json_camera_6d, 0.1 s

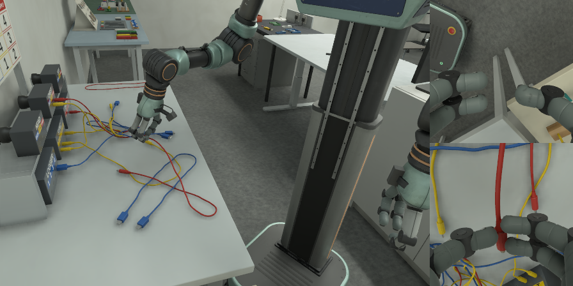R -213 -17 902, -30 79 53, -42 39 -82, 4, tips 0 -12 131, 12 8 131, -12 10 131. L 315 164 536, -11 87 48, -34 42 -84, 24, tips 0 21 129, 12 -20 131, -12 -20 130. Base. Camera 580, 5 -85 -53
{"right": {"position": [-0.213, -0.017, 0.902], "rotation": [0.853, 0.474, -0.218, -0.425, 0.389, -0.818], "gripper": 0.004, "thumb": [0.000, -0.012, 0.131], "index": [0.012, 0.008, 0.131], "middle": [-0.012, 0.010, 0.131]}, "left": {"position": [0.315, 0.164, 0.536], "rotation": [0.934, 0.259, -0.248, -0.340, 0.423, -0.840], "gripper": 0.024, "thumb": [0.000, 0.021, 0.129], "index": [0.012, -0.020, 0.131], "middle": [-0.012, -0.020, 0.130]}, "base": [0.000, 0.000, 0.000]}

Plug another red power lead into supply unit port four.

{"right": {"position": [-0.222, -0.002, 0.926], "rotation": [0.837, 0.491, -0.241, -0.451, 0.372, -0.811], "gripper": 0.001, "thumb": [0.000, 0.007, 0.116], "index": [0.012, -0.006, 0.121], "middle": [-0.012, -0.007, 0.121]}, "left": {"position": [0.315, 0.164, 0.536], "rotation": [0.934, 0.258, -0.248, -0.340, 0.423, -0.840], "gripper": 0.024, "thumb": [0.000, 0.021, 0.129], "index": [0.012, -0.020, 0.131], "middle": [-0.012, -0.020, 0.130]}, "base": [0.000, 0.000, 0.000]}
